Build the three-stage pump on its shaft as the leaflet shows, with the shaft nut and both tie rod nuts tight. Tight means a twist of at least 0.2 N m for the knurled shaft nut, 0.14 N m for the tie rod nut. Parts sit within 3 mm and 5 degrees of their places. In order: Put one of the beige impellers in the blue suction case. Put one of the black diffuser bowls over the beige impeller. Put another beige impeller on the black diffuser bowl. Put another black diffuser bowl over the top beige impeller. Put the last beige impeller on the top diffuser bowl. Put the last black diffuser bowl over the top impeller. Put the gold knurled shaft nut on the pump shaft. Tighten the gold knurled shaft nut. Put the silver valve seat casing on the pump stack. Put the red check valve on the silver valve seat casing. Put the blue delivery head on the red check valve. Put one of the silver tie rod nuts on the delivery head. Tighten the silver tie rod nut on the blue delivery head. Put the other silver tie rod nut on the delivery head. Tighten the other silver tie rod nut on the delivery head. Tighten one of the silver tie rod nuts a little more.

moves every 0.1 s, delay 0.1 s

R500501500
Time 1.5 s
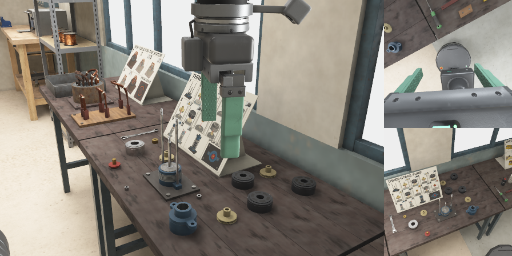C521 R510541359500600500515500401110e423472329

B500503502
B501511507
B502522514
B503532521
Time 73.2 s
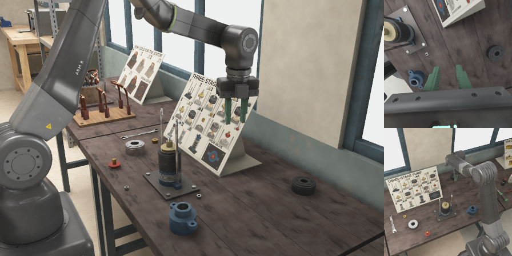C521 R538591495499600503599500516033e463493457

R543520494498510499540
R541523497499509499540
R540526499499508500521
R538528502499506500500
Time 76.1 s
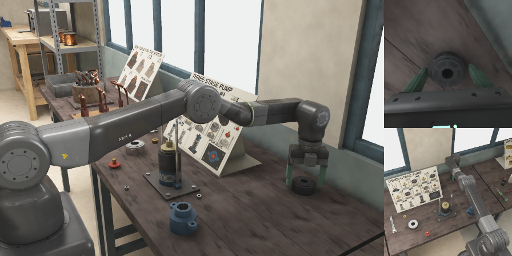C521 R590644499500600500599500489086e505566471

R500501499500500500460
R500501498500500500460
R499501499500500500490
R499501499500500500490
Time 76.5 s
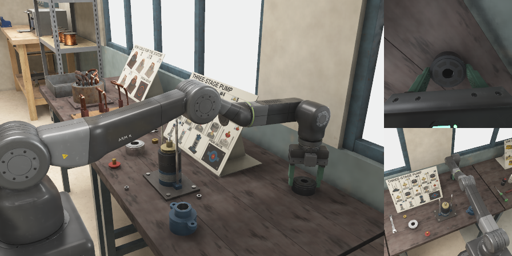C521 R590644500499600500599500489073e505566471

R500501499500500499490
hold
hold
hold
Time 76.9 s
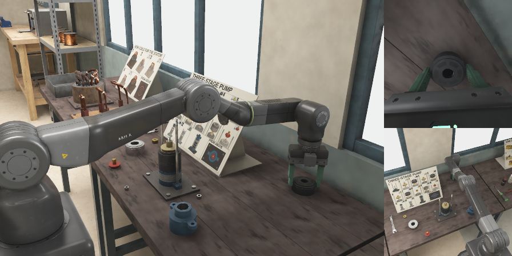C521 R590644500500600500599500489073e505565471

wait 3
R499493499
R498484498
R496473498
R492468498
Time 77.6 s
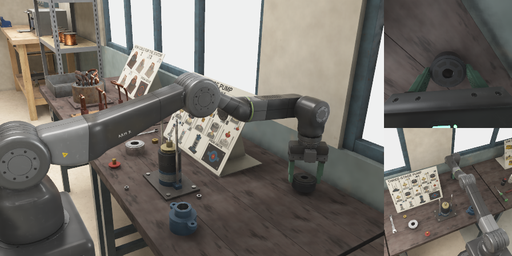C521 R589637499500600500599499489073e504558470

R484465500
R476465501
R470468502
R466471503500500501500
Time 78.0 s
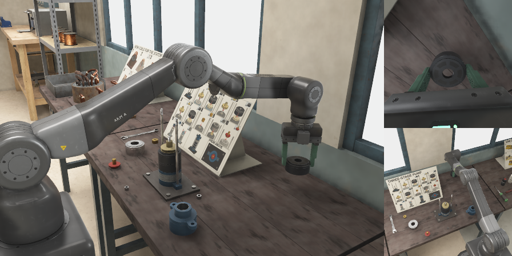C521 R580622500501600500599499489073e497537469

R465473504
R465474504
R464474503
R464474502
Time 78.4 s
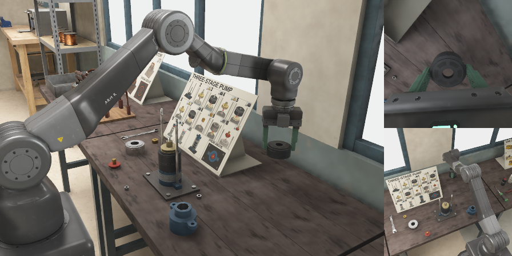C521 R564610502500600500599500489073e485518468

R464473503
R464473503
R465474504
R466474503
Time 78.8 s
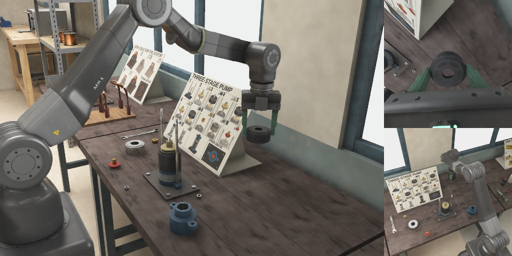C521 R548599504500600500599500489073e472504466

R465474504
R465474504
R464474504
R464474503
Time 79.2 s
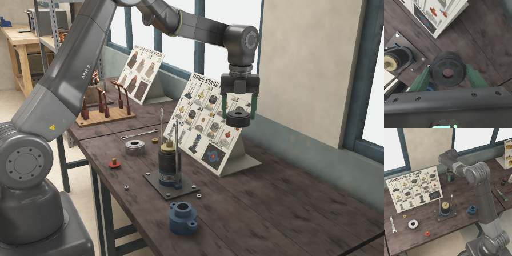C521 R532587507500600500599500489073e459493462

R462476502
R460478502
R459481502
R458485501
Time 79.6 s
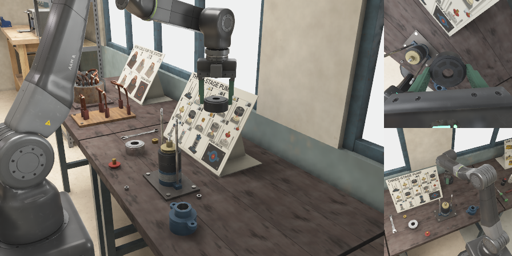C521 R515577509500600500599500489073e445484457

R457490500
R457494500
R456498499
R457502498
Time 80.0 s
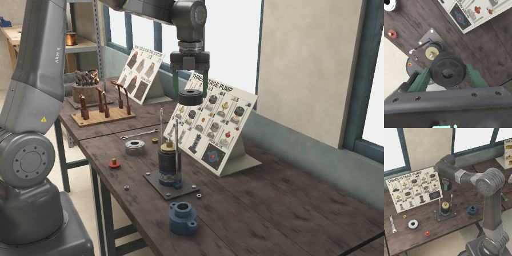C521 R496574509500600499599500489073e433478450

R465513498
R475526499
R487536499
R497542498
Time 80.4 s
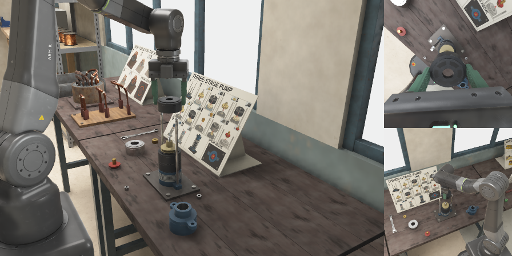C521 R484584509500600499599500489073e429478450

R501544499
R500544499
R500538498
R500531498
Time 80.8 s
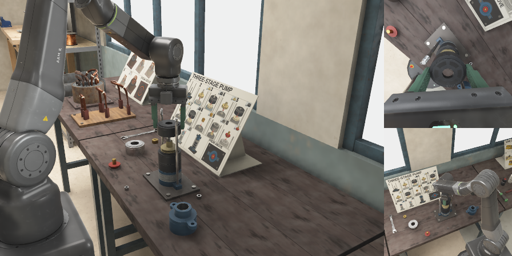C521 R484603509500600499599500489073e435482459

R500524498
R500517499
R500508499
hold
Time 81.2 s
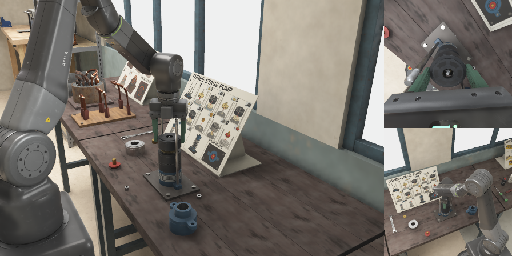C521 R484610509500600500599500489073e438485464

hold
R499501498
R499503499
R500504499
R500504498
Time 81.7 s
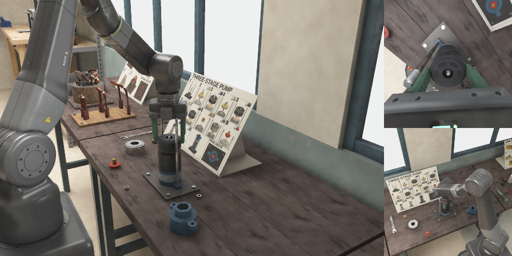C521 R484611509500600500599500489073e438485464

R500505498
R500505499
R500504499
R500503499
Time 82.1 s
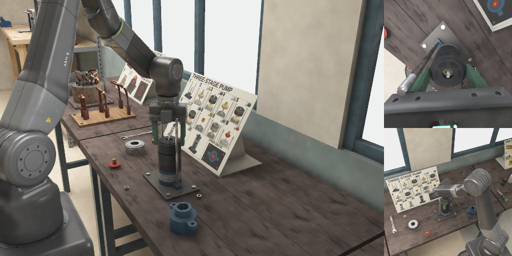C521 R484613509500600499599500489073e439486465

R500502499
R500502499
hold
hold
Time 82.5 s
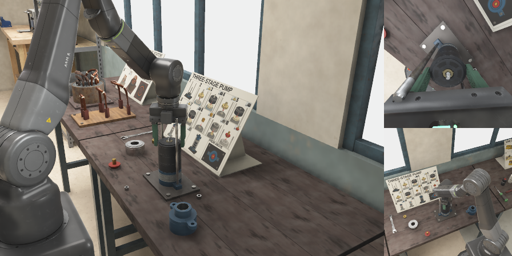C521 R484614509500600500599500489073e439486466

R500501498501500500514
R500501498500500500513
hold
hold
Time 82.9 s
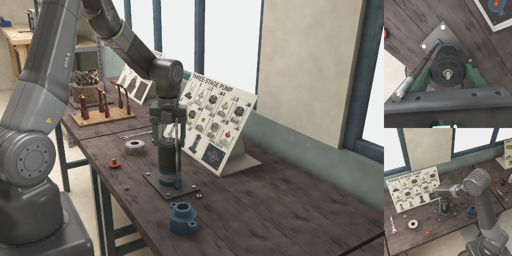C521 R484614509500600500599500489077e439486466

hold
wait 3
R500492499
R500482499
R499472498
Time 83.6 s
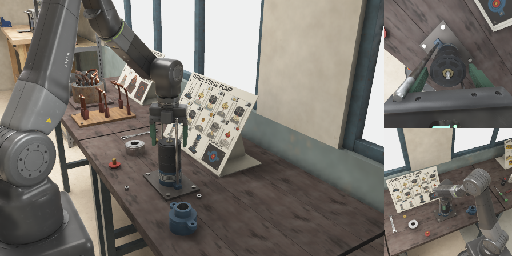C521 R484611509500600499599500489086e438484464

R499465498
R500458499
R501453500
R499453503500498500500
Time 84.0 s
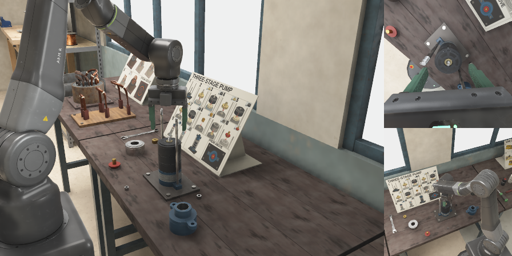C521 R484594509500600500599500489086e431479454

R497458508500495500460
R494476520500490500500
R493495531500485500500
R492504537500483500500
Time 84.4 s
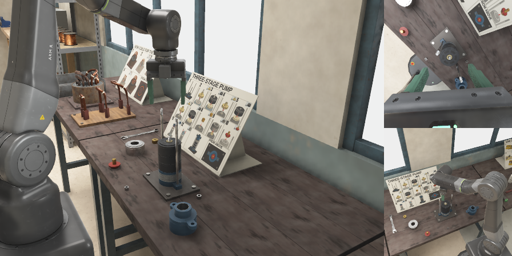C521 R482580516500600500600500501062e429479454

R491506537500483501500
R491506535501482501500
R492505535501482500500
R492504535500483500500
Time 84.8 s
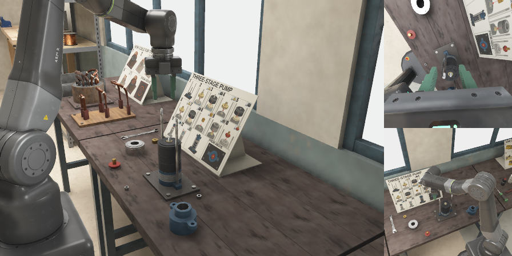C521 R478582533500600500596500528046e430483465

R491504536500483500500
R491504536501482500500
R491505535501482500500
R491507536501483500500
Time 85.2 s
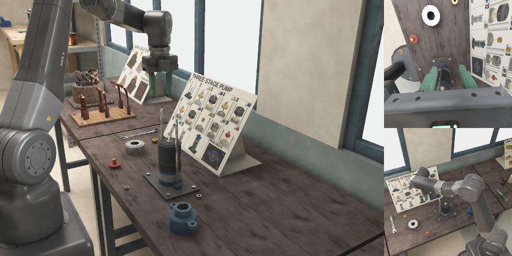C521 R474583550500600499585500553046e431489476

R490510537501483500500
R490516537501483500500
R490522538500484500500
R490529536500486500500
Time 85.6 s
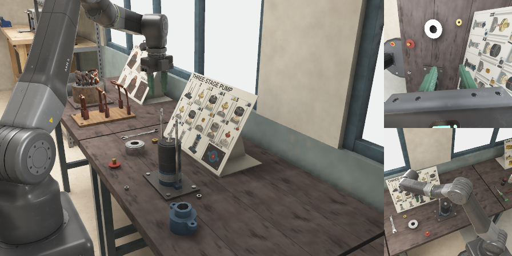C521 R470589567500600500568500573046e431499490

R491534532501488500500
R492537529501489500500
R493539527501491500500
R493541525501492500500
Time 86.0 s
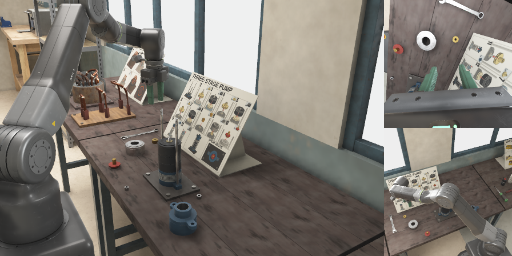C521 R467605582500600499553501585046e431513503

R493541523501493500500
R495544516501495500500
R496545509501496500500
R498540503
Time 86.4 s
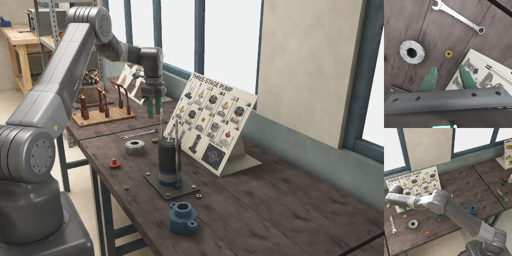C521 R464624591500600499545501589046e431527513

R499534500
R500526498
R500518498
R500508498
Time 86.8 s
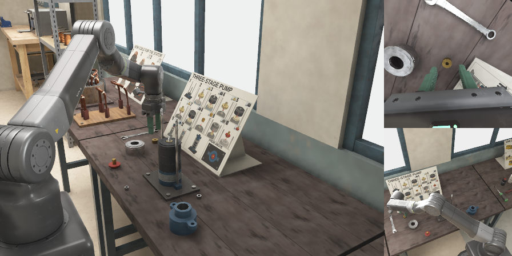C521 R464638592500600500544500590046e432533516

hold
hold
hold
hold
R500505498500501500492
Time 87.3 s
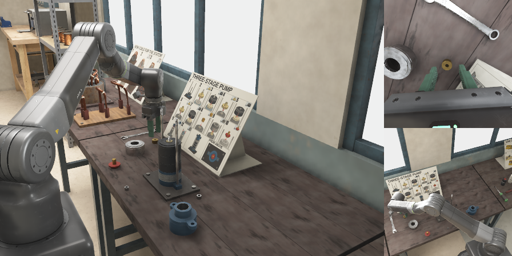C521 R464639592500600500544500590046e432533516

R500510497500502500500
R500513497500503500500
R499514497500504500500
R499513497500504500500
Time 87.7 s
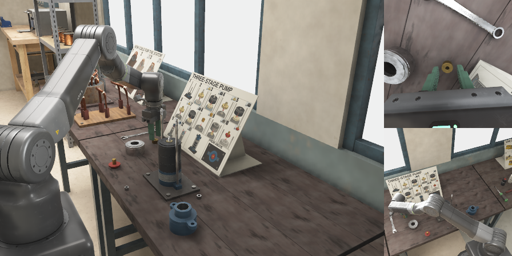C521 R464644592500600500548500588038e432536517

R500510497
hold
R500501498
R499500498500500500462
